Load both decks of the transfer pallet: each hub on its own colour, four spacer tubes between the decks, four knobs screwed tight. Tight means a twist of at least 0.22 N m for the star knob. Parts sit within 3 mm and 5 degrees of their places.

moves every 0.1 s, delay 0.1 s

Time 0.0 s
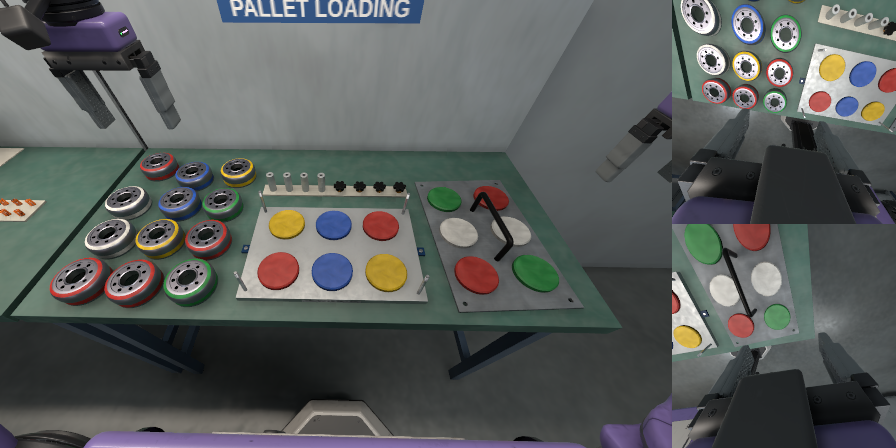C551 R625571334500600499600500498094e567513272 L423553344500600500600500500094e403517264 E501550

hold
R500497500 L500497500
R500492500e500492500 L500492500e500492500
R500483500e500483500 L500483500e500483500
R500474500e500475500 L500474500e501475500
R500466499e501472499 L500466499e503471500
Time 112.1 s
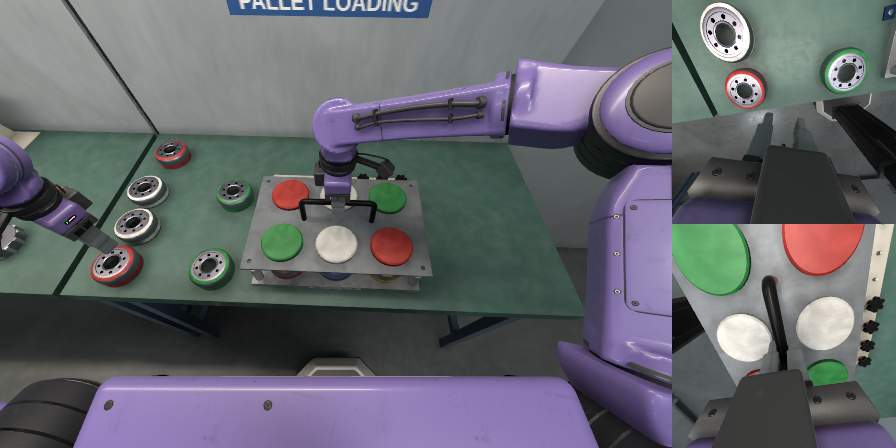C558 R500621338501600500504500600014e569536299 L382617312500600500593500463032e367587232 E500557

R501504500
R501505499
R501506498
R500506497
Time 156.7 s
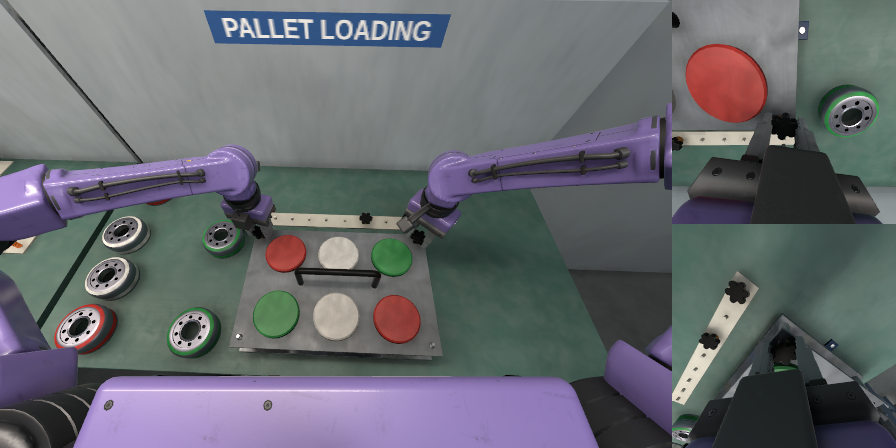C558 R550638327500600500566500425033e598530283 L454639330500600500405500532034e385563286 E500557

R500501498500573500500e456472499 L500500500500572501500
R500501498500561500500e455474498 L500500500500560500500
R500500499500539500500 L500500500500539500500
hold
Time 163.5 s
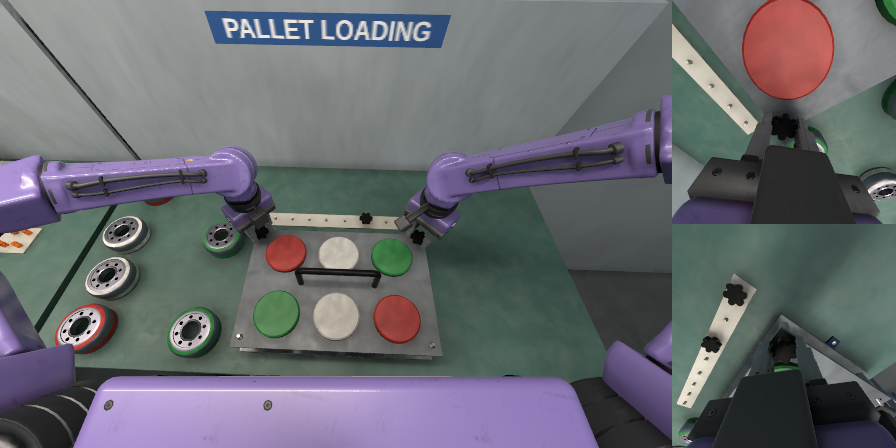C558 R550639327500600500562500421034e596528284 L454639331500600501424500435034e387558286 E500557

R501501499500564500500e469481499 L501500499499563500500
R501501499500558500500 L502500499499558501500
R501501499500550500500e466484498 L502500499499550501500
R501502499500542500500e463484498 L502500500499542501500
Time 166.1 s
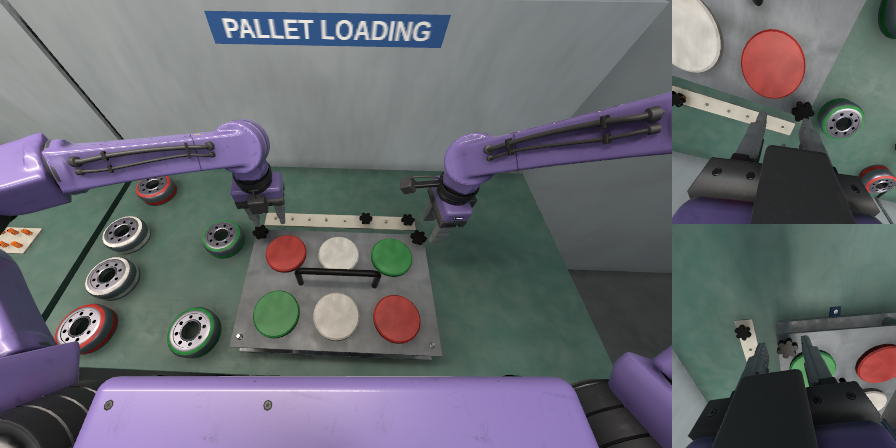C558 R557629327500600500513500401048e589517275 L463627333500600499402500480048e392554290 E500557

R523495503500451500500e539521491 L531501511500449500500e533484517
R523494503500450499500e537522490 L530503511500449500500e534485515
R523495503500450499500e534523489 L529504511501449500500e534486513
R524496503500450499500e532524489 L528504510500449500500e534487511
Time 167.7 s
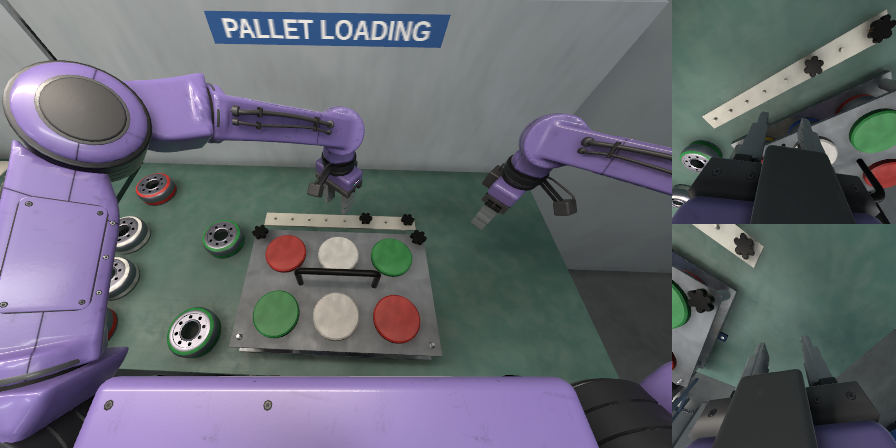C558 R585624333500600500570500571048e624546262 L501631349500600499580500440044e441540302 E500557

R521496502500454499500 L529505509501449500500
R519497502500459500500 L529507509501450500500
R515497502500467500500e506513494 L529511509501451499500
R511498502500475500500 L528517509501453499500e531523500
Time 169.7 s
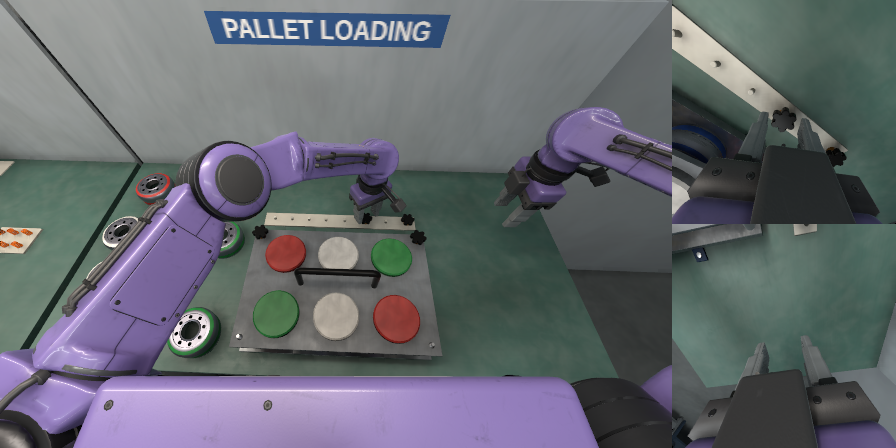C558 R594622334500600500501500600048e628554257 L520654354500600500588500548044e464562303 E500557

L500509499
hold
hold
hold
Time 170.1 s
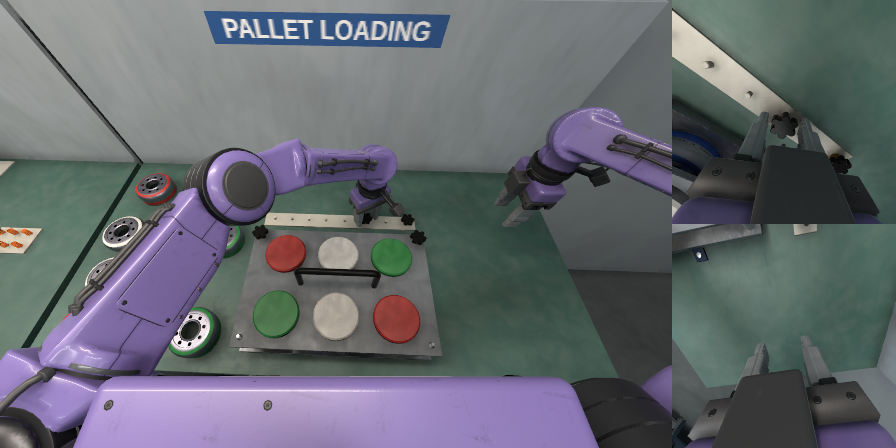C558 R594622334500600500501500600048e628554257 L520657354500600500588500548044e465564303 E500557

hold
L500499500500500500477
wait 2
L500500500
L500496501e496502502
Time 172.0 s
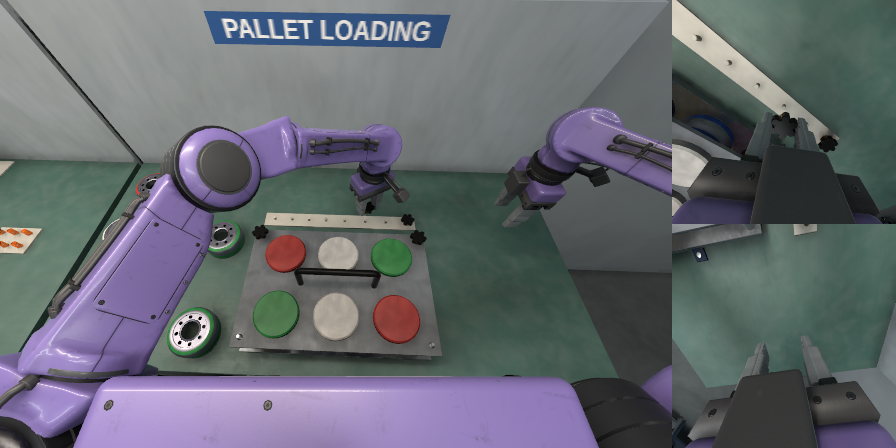C558 R594622334500600500501500600048e628554257 L520645354500600500588500548034e462557303 E500557

R480508508500475500500 L486467493500496500500
R474512511500466499496 L475459485500493500500
R468513513500459500500 L462459477499489500500e460447490
R465514513500455500500 L452465471499486500500e454447486
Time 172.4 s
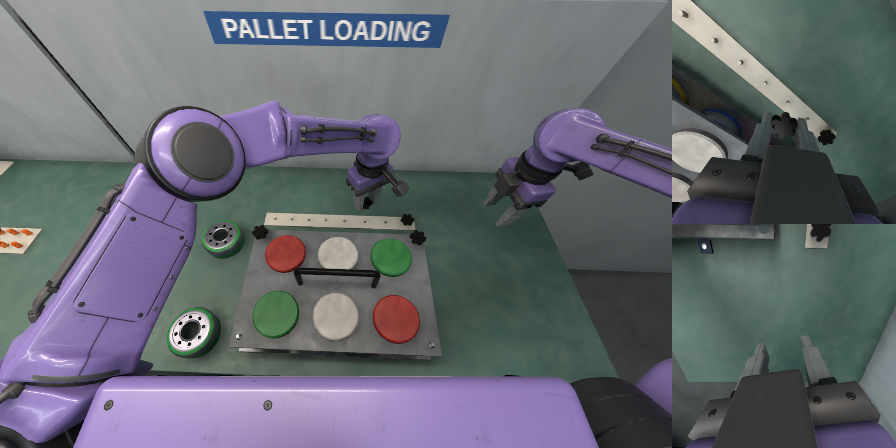C558 R589624336500600500479500598044e626552262 L516637352500600501586500551034e458548302 E500557

R464514514501454500500 L445472466499483500500e451450481
R464515515501453500500 L442478462499482500500e451452475
R464514515501453500500 L441483459499481500500e454457471
R464514515500453501500 L442487458499481500500e457462469
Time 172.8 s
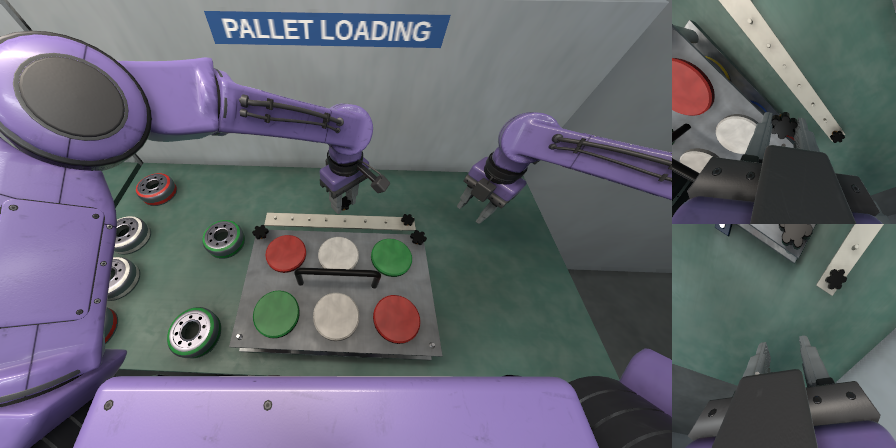C558 R578629340501600500434500575044e621551272 L500626343500600501576499565034e443531296 E500557

R465513516500453501500 L442491459499481501500e460467468
R466514517500453501500 L442493461499481501500
R467515517501453500500 L441495462499481501500
R467517517501453500500e480513526 L440496462499481500500
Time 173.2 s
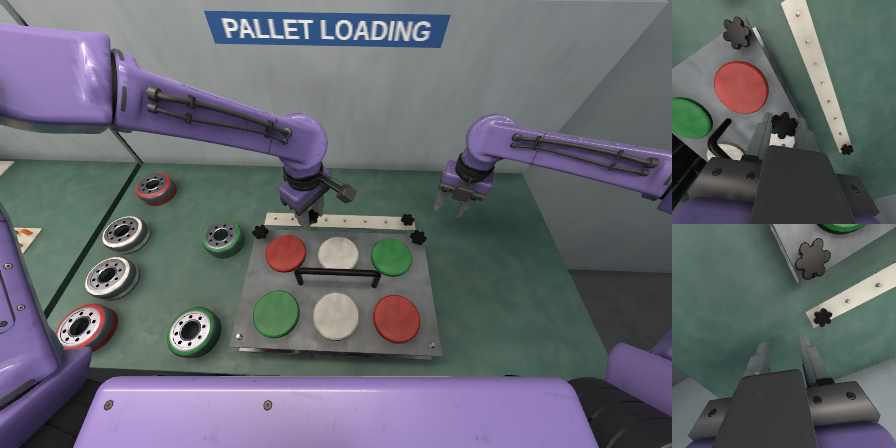C558 R567634345500600500405500532044e615552281 L482623329500600501561499579034e430519286 E500557

R467519515501454500500e480516525 L440498462499481500500
R467521514501457501500e480519524 L442500463499482500500
R471522513501462501500 L449506468499484500500
R477522511500469501500 L458511474499486501500
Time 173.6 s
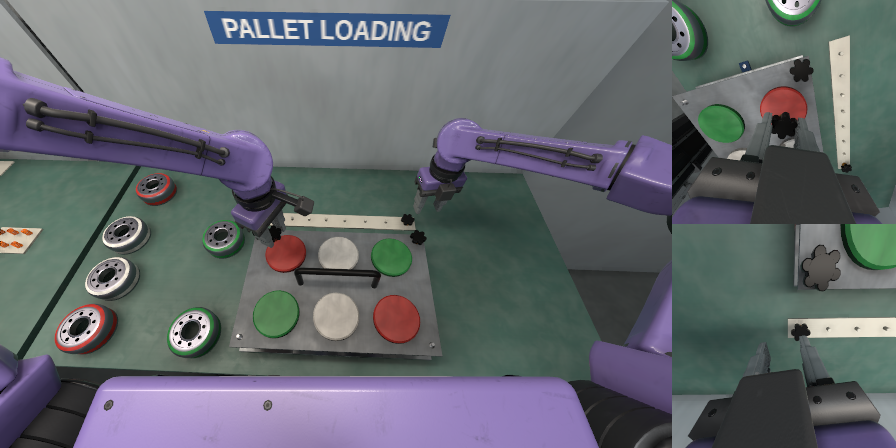C558 R557639350500600500402500481044e608557290 L463622317500600501544499590034e417512273 E500557

R485521508500479500500 L472515482499491501500e489499489
R492519505 L483515489499494501500
R497513502501495500500 L492511495
hold
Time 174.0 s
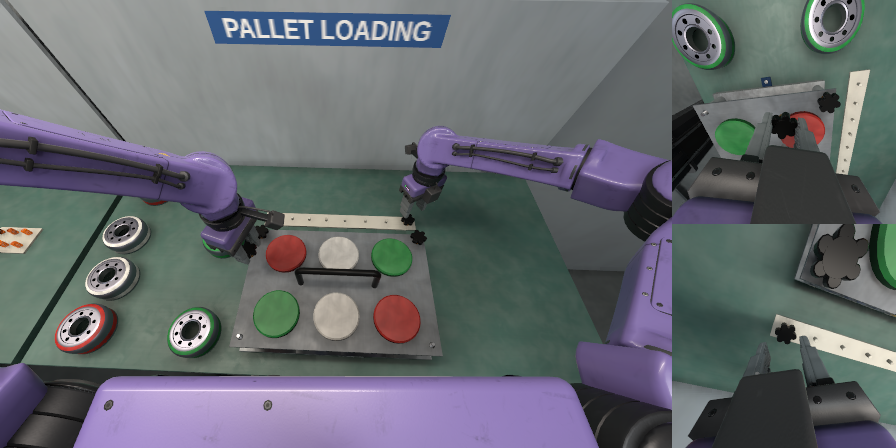C558 R551646352500600500411500454044e603561295 L452625310500600500532500595034e413511267 E500557

L499502499
hold
hold
hold
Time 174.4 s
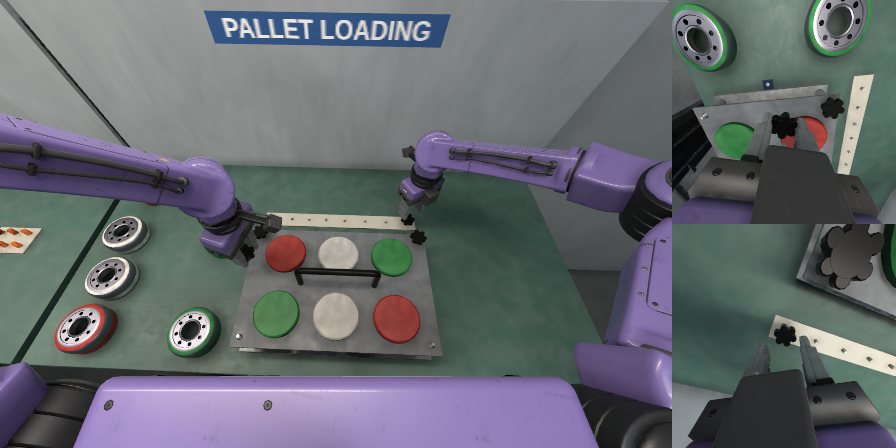C558 R551648353500600501412500453044e603562295 L451627310500600500531500595034e412511268 E500557

R500505498500501500500
R499510497 L500500500
R499515495
R499518495500501500500
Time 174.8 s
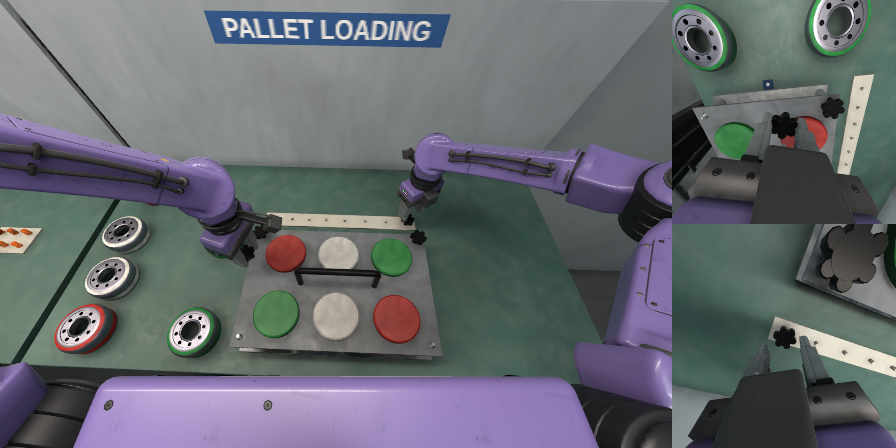C558 R551650352500600501411500454044e603562295 L451627310500600500531500595034e412511268 E500557

R500518496
R500517497
R501514499
R501510499
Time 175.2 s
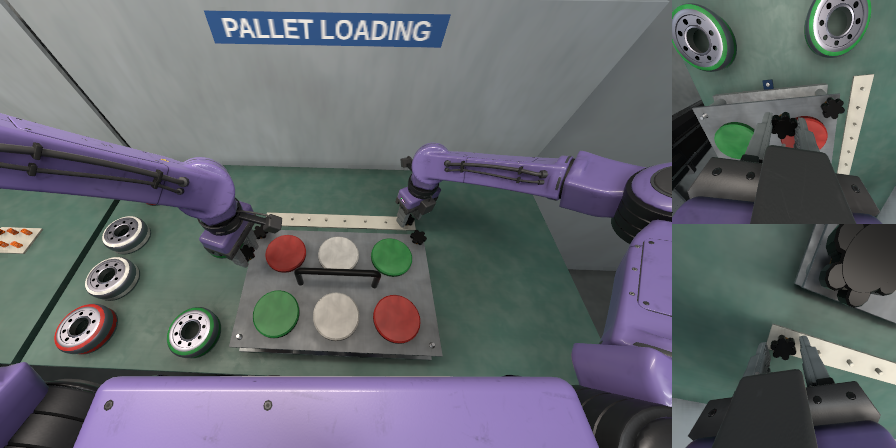C558 R551655351500600500411500454044e602564296 L451627310500600500531500595034e412511268 E500557

R500506500
hold
hold
hold
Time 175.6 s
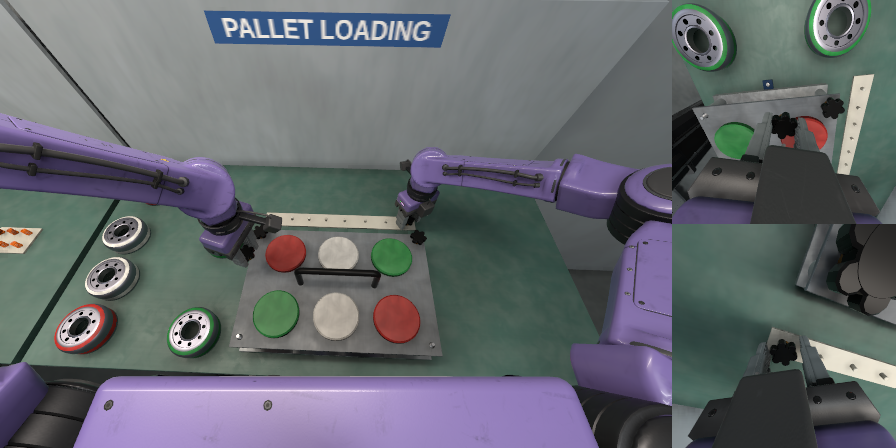C558 R551658351500600500411500454044e602565296 L451627310500600500531500595034e412511268 E500557

R500500500500500500477
hold
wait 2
R500498499
R500492499
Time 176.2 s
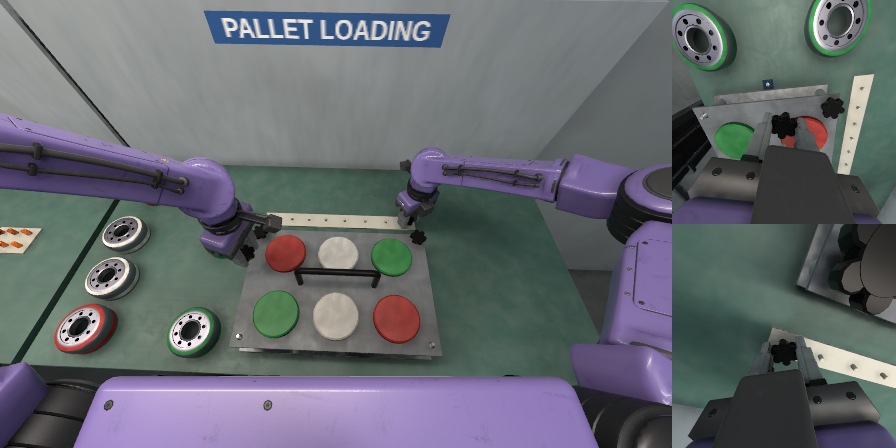C558 R551658351500600501411500454034e602565296 L451627310500600500531500595034e412511268 E500557

R500483500
R500471500e507491494
R500463499e507487493
R501458500
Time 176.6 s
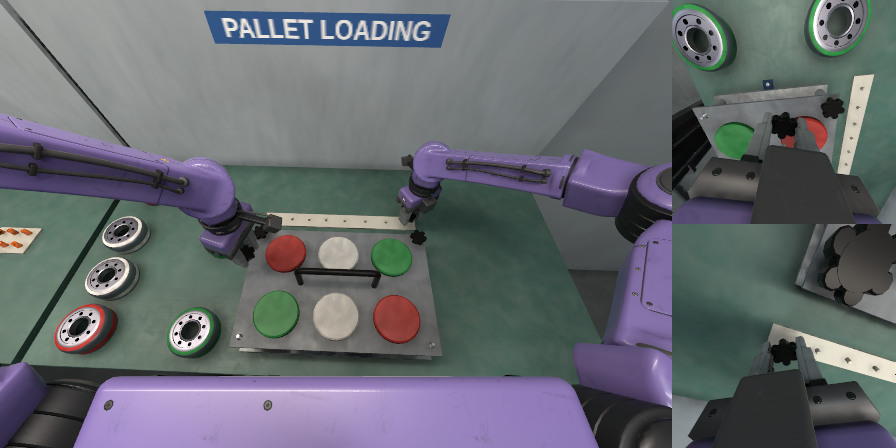C558 R551652351500600501411500454034e603564295 L451627310500600500531500595034e413511268 E500557

R501455501
R501455502
R501456503
R500462502
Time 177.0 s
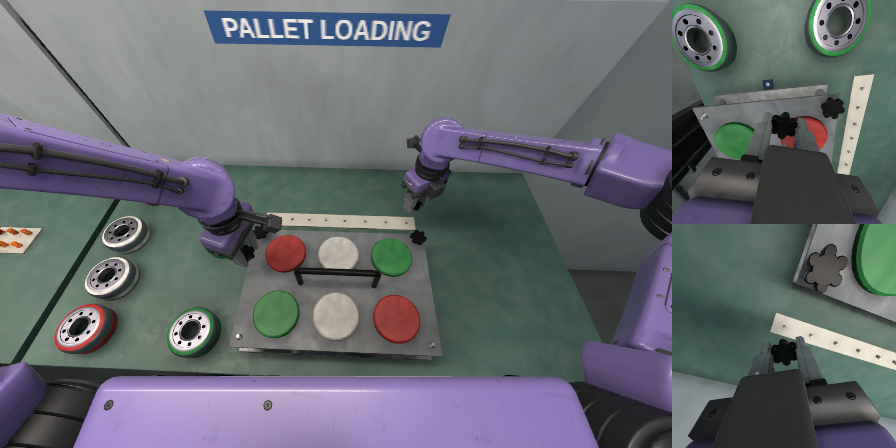C558 R551637351500600501411500454034e605558293 L451627310500600500531500595034e412511268 E500557

R500468500
R499480499
hold
hold
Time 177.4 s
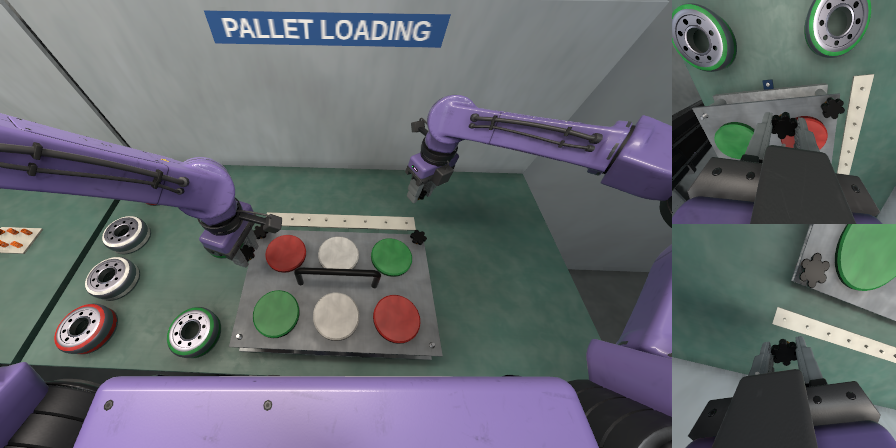C558 R551628351500600501411500454034e605553291 L451627310500600500531500595034e412511268 E500557

R500499500
hold
hold
B496500500
B485500500
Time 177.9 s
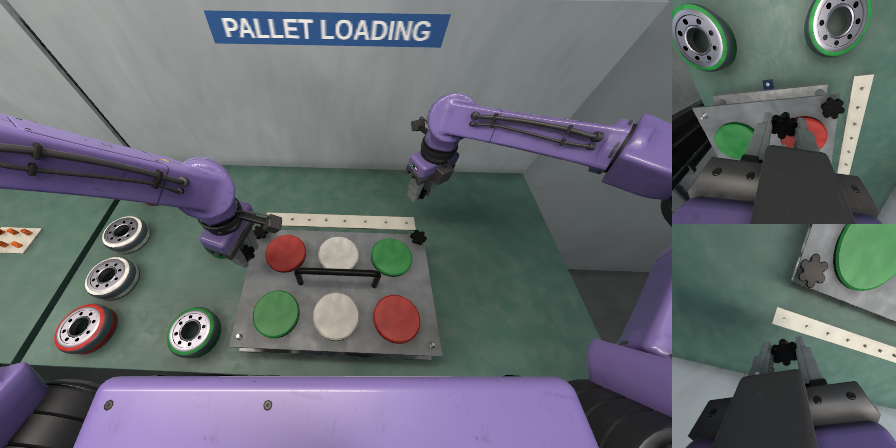C558 R551627351500600500411500454034e605552291 L451627310500600500531500595034e412511268 E500557

B470500500
B456500500
B446500499
B442500499
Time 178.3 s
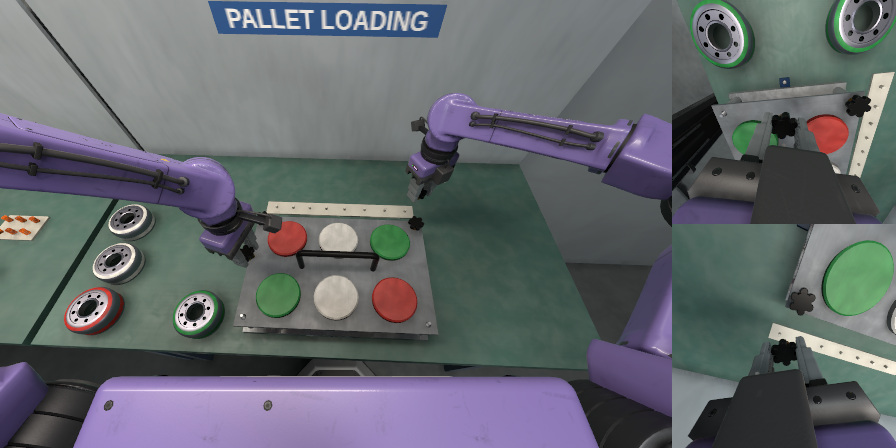C558 R551628351500600500411500454034e605552293 L451627309500600499531501595034e412511270 E500557

B444500499
B452500500
B464500500
B480500500
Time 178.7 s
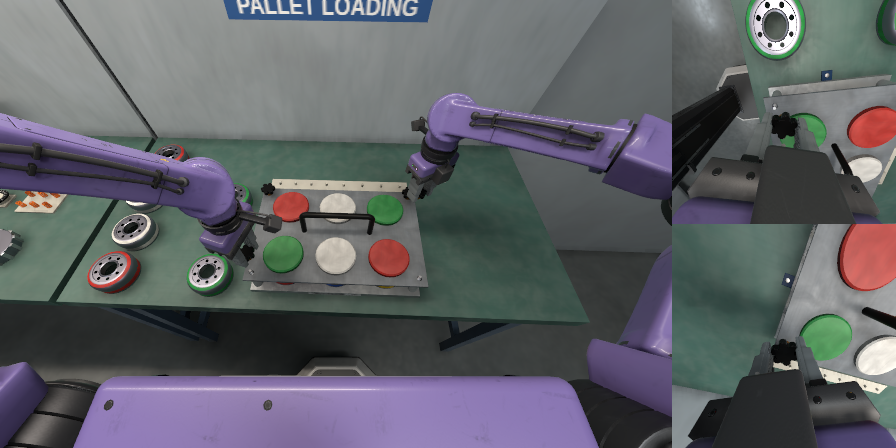C558 R551627352500600501411500454034e605552294 L451627310500600500531500595034e412511271 E500557

hold
hold
hold
hold
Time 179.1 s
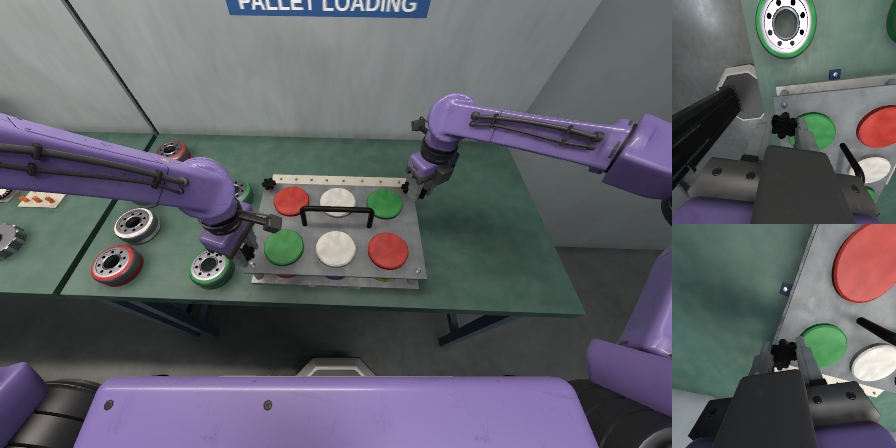C558 R551628351500600500411500454034e605552290 L451627310500600500531501595034e412511267 E500557

hold
hold
hold
hold
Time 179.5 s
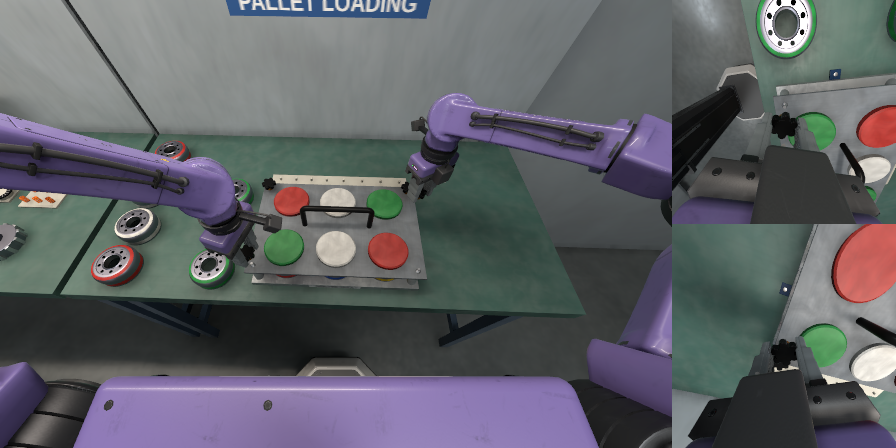C558 R551627351500600501411500454034e605552292 L451627310500600500531500595034e412511268 E500557

R499499491500496500500
R498496477500492500500
R497492458500485500500
R495489443500480500500
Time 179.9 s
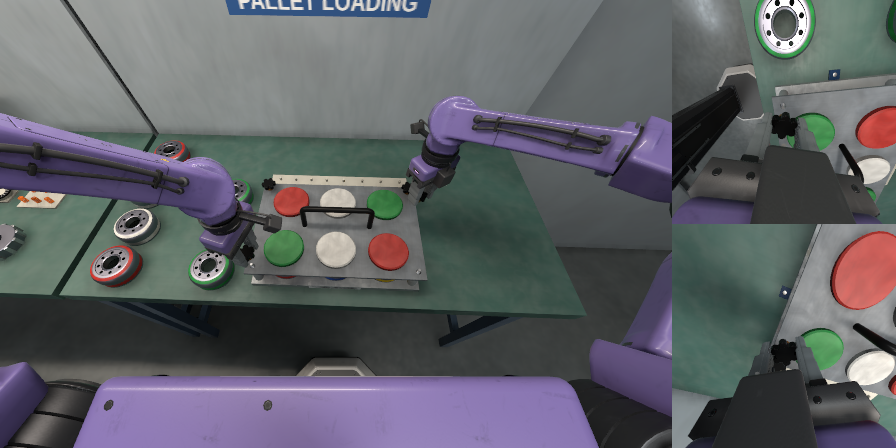C558 R551627347500600501414500450034e606552289 L451627310500600499531501595034e412511267 E500557

R494487433499476500500e527498471
R492487429499474500500e526500470
R492490431499475500500e522503473
R493495436499477500500e518504476
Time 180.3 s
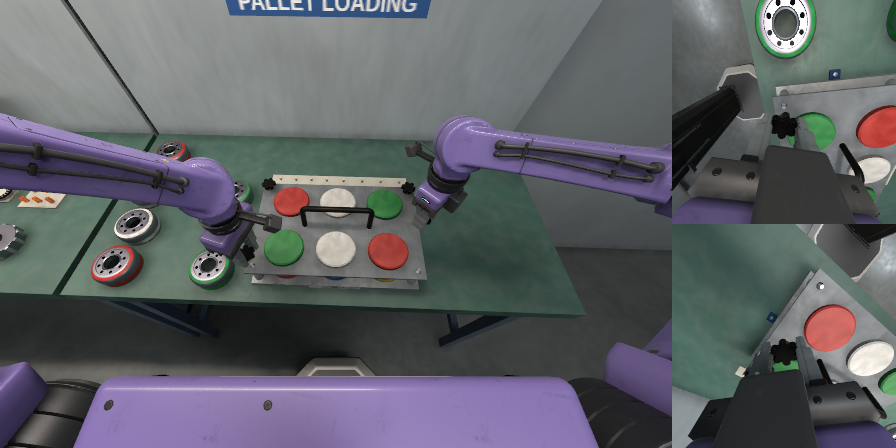C558 R549623327500600501430501429034e615551281 L451627310500600500531500595034e412511268 E500557

R495501447499481500500e515506481
R498505458499484500500
R499509471499489500500
R500512481499493500500
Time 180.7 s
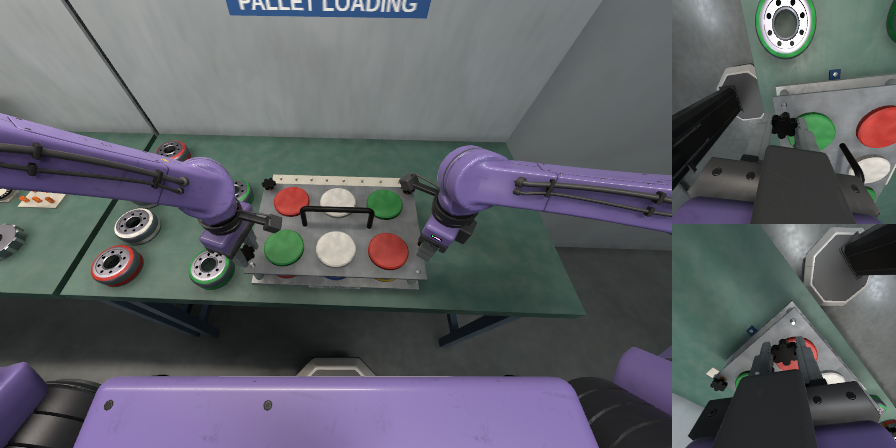C558 R548623310500600501446501416034e621553274 L451627310500600500531500595034e412511268 E500557

R500513490499496500500
R500511496
R500507499
hold
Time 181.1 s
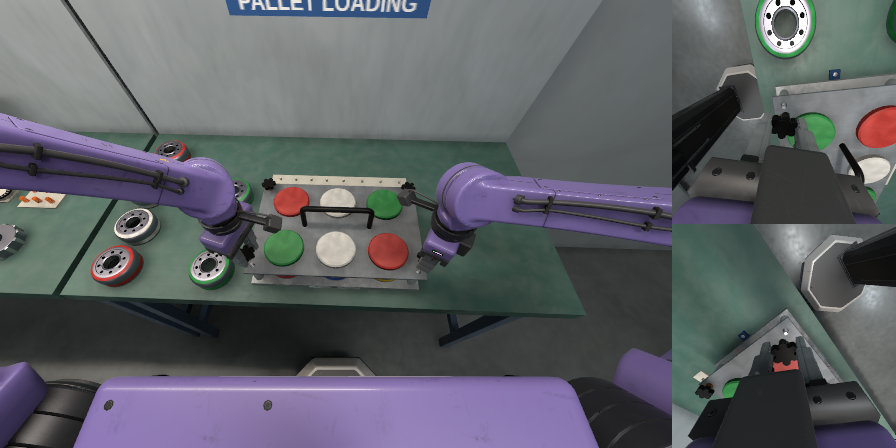C558 R548627306500600500450500413034e622554273 L451627310500600500531500595034e412511268 E500557

hold
hold
R500505499 L499504500
R500509499 L499509500
R500514497 L498513500
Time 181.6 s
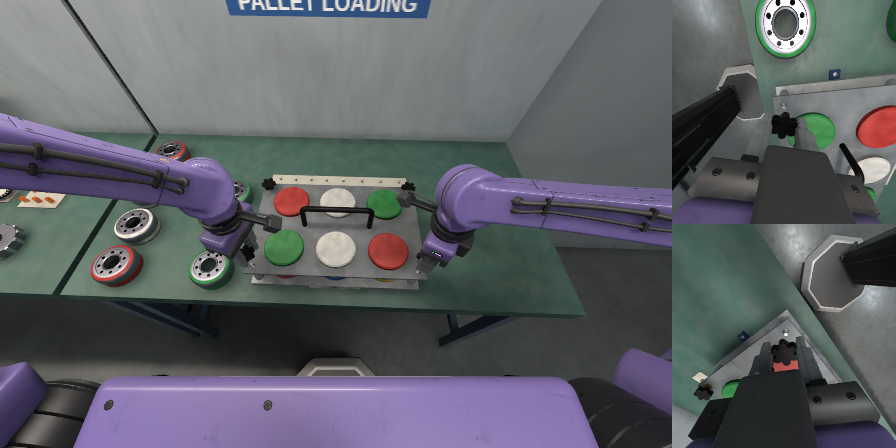C558 R548628307500600500451500413034e622555273 L451627310500600500531500595034e413511268 E500557

R500515497 L498515501
R500517497 L499515501
R500517498 L499515500
R500515498 L500514500
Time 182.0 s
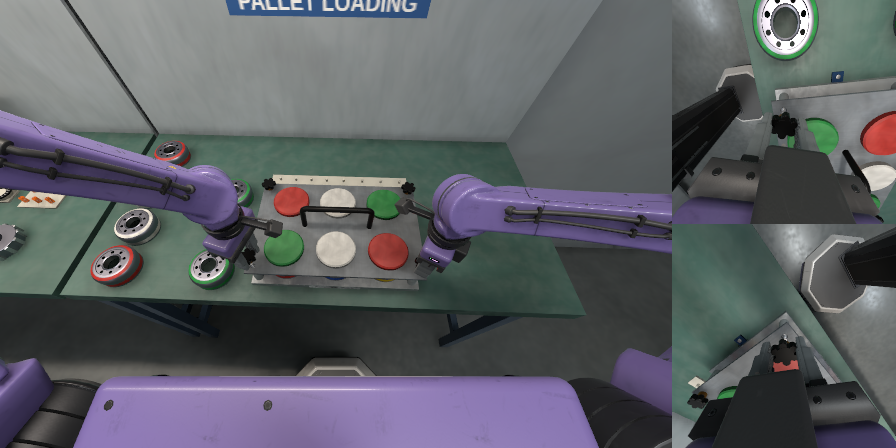C558 R548633306500600500450500413034e622556274 L450632310500600499531501595034e414512271 E500557

R500513498 L500513500
R501510499 L500510500
R501508499 L500508500
R501505498
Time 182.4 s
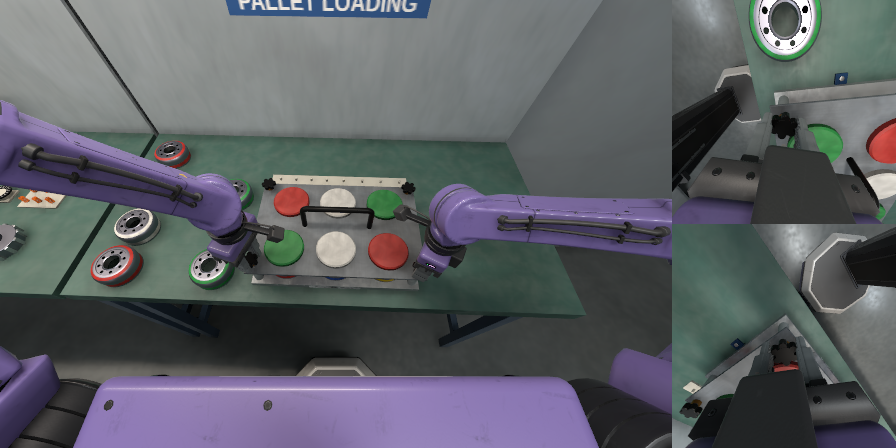C558 R548637305499600500450500413034e621558275 L450636310500600499531501595034e417514275 E500557

R501505498 L501502500
Le497502501
hold
hold
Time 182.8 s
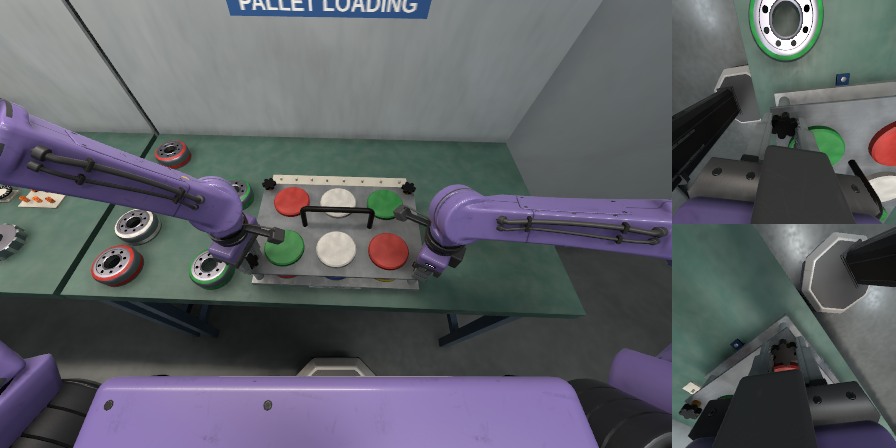C558 R548638306499600500450500413034e622558275 L450637310500600500531501595034e418514276 E500557

hold
hold
R500505498500523499500e500501502 L501501500500522500500
R500505497500546500500 L501501500500544500500
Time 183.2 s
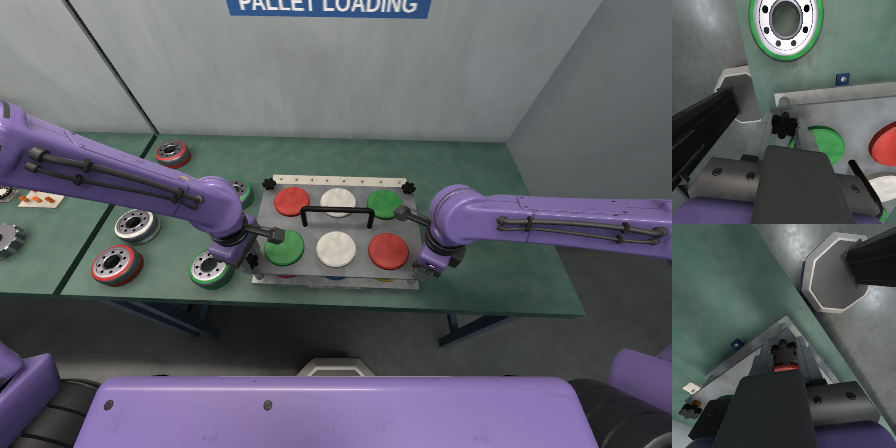C558 R548637306499600500450500413034e622558275 L450637310500600500531501595034e417514276 E500557

R499505497500565500500 L501501500500562500500e465520504
R499505497500571500500 L500501500500569499500
R499505498500573500500 L500501500500571499500
R498505498500574500500e493489505 L500501500500571499500e464527503
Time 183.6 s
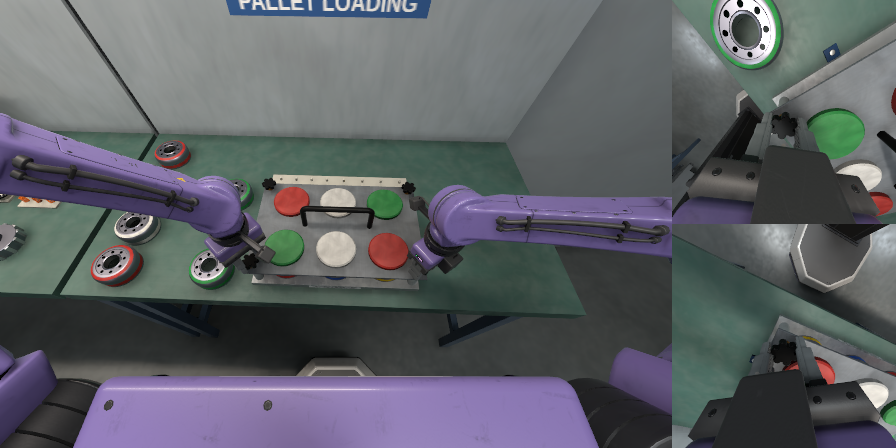C558 R547637305500600501411500454034e621556275 L450637311499600500577501564034e408519276 E500557

R498505499500574500500e493490506 L500501500500571499500
R498505499500574500500e493490505 L500501500500571499500
R498505499500574500500e492488505 L500501500499571499500
R498505500500574500500e492487505 L500501500499571500500
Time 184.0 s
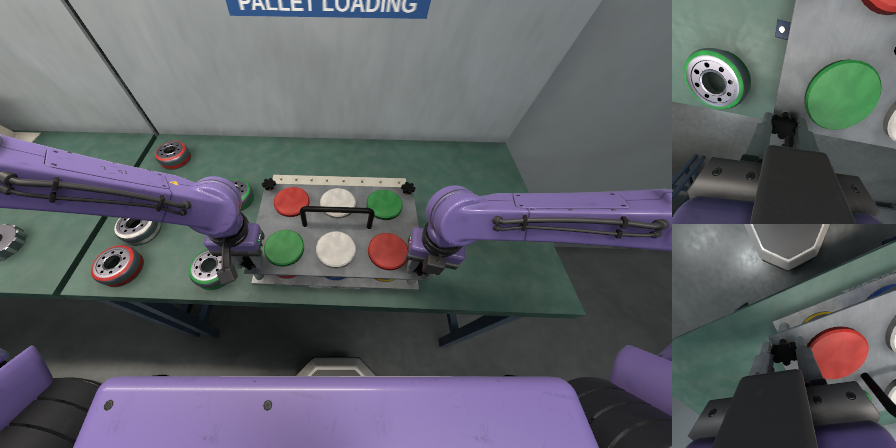C558 R546638306500600501406500534034e619552277 L450637311500600500600500491034e397527277 E500557

R499506500500575501500e491486504 L501501500499571499500
R499506500500575501500e491486504 L501501500499571499500
R500506501500575501500e491486503 L501501500499571500500
R500506501500574501500e491486503 L501501500499571500500
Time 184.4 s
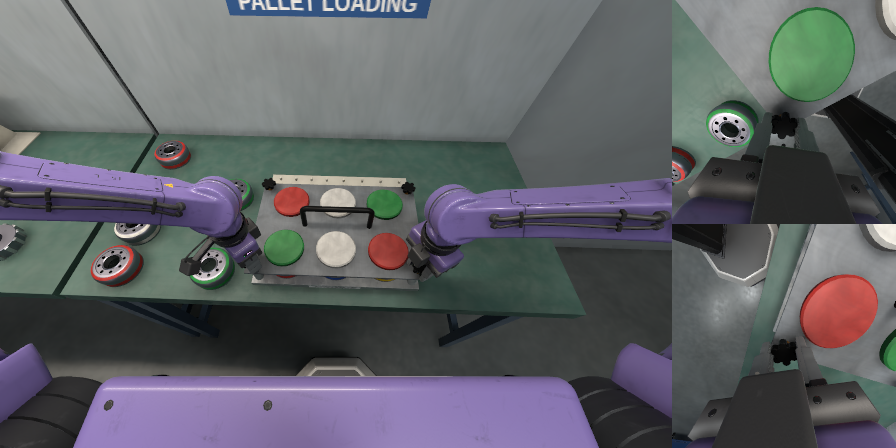C558 R545638307501600501461500592034e616547278 L451637312500600500563500423034e390536277 E500557

R501506501500574501500e490486503 L501501500499571500500
R502506501500574501500e490485502 L501501501499571500500
R502506500500574501500e489484501 L501501500499571500500
R503506500501575500500e488483501 L501501500499571500500
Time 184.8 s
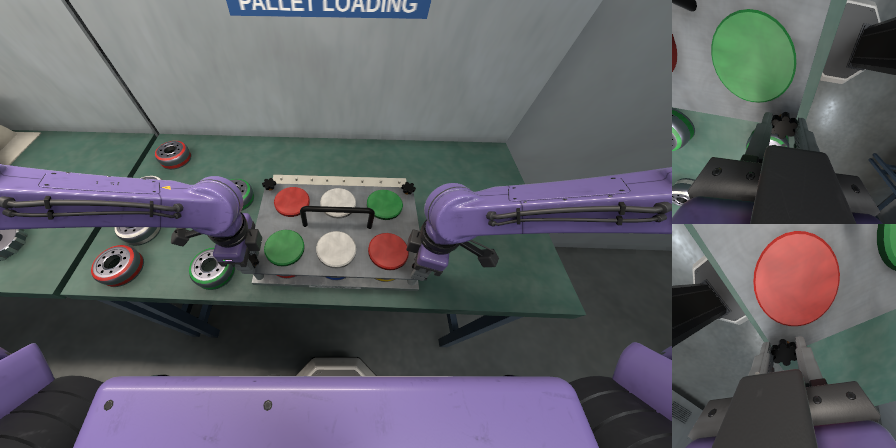C558 R546638308501600500541499591034e613542278 L452638312500600500489500401034e385543277 E500557

R503506500501575500500e487482501 L501501500499571500500
R503506499500575500500e485481501 L501501500499572500500
R504506499500574500500e483479501 L501501500499571500500
R504506499500574500500e481478500 L501501500499571500500
